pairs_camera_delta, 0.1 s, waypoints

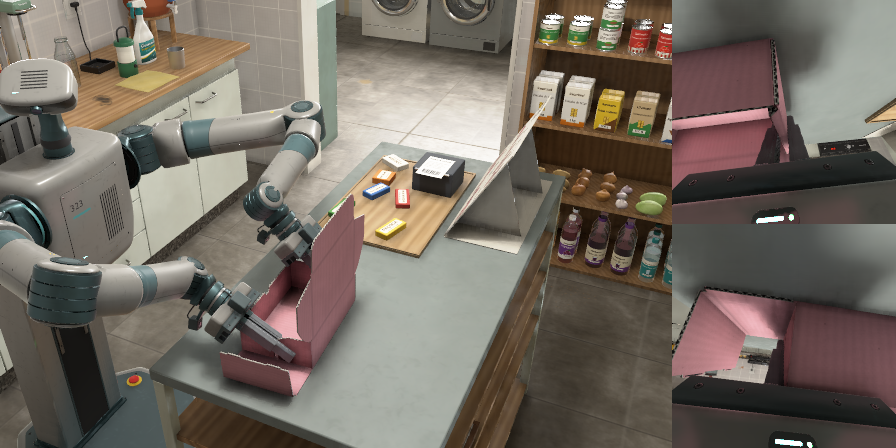R -94 260 1416, 81 58 -2, 37 -49 79, 2. L 10 140 1595, 66 73 14, 37 -49 79, 12. Base. Camera 992, -1 -85 -52

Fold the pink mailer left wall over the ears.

R: position x=+0 y=+0 z=+1 rotation rx=+0.3 ry=+0.2 rz=+0.0 grip=-2 | L: position x=+4 y=+3 z=+6 rotation rx=-1.1 ry=+1.7 rz=-3.7 grip=-4 | base forward=+0 left=-1 turn_left=+0.0
